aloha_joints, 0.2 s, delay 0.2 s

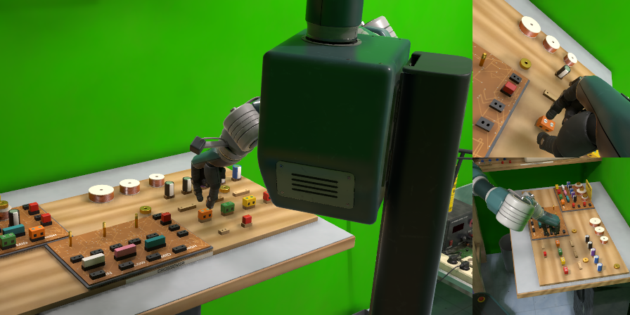R joints -23 86 -16 134 16 -67 102, 362 -344 78, 3 -1 -100, 84 -55 3, 10, tips 15 29 124, 15 65 125, 6 44 68, -10 40 62, -21 39 56. Torso joints 785. Base. Camera -151 931 705, 31 -88 -36, -94 -35 4
[-0.397, 1.508, -0.288, 2.339, 0.274, -1.177, 1.776, 0.11, 0.015, 0.029, 0.124, 0.015, 0.065, 0.125, 0.006, 0.044, 0.068, -0.010, 0.040, 0.062, -0.021, 0.039, 0.056, 0.785, 0.000, 0.000, 0.000]

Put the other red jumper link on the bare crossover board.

[-0.361, 1.887, -0.708, 2.393, -0.015, -0.960, 2.302, 0.11, 0.015, 0.029, 0.124, 0.016, 0.065, 0.125, 0.006, 0.044, 0.073, -0.010, 0.040, 0.065, -0.021, 0.040, 0.059, 0.785, 0.000, 0.000, 0.001]
